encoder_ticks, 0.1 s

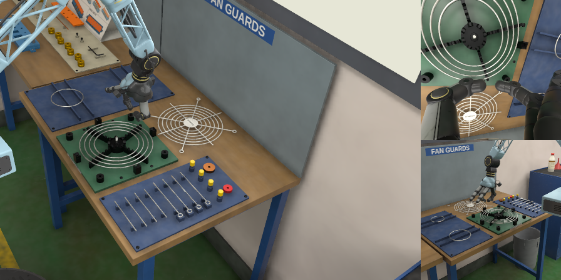R joints 13 43 17 110 4 30 -93, 683 64 113, -1 23 -97, 2 97 23, 17, tips 0 -21 158, 30 125 157, 0 19 160, -30 125 156. Torso joints 637. Camera -142 -1101 1164, 57 53 -63, 74 -67 11
2199,2534,2240,3295,2096,2384,989,17,0,-21,158,30,125,157,0,19,160,-30,125,156,637

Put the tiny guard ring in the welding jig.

2110,2568,2216,3205,2094,2417,1072,16,0,-21,157,30,125,157,0,19,160,-30,125,157,637
